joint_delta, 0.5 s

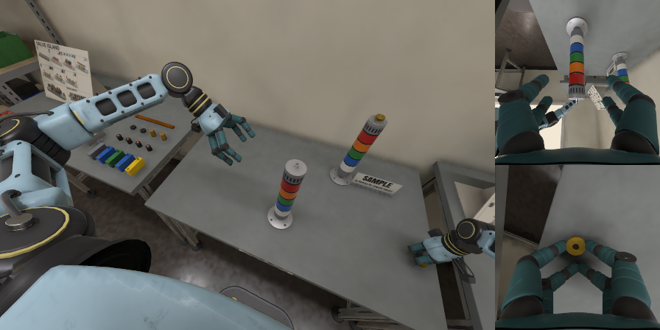R joints 71 47 -117 51 107 -50 -116, 506 -441 15, 1 0 -100, -46 89 -1, 21, tips 18 -21 131, 19 17 130, -19 7 127, -19 -5 127. L joints 62 73 -59 108 121 -71 -150, 449 199 336, 3 -70 -72, 100 4 0, 80, tips 19 48 131, 19 -48 131, -19 -48 131, -19 48 131. Torso joints 753. Base. Camera 123 31 708, 57 26 -78, 41 -91 0

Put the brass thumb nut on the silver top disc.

R529524495543481487522485t500513495i500481492m500492496r500508496 L500501500500500500500501i500500500m500500500r500500500 B500500500
